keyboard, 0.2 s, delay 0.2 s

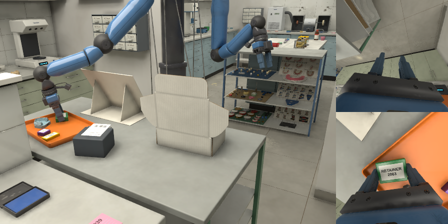R -538 502 1319, 21 97 11, 35 3 -94, 74. L 498 301 1464, 16 93 -34, 90 0 44, 41. Base. Camera 526, -1 35 94, 100 2 0

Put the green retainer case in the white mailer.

R> d6 r38 s31 k2 q3 j2 x10
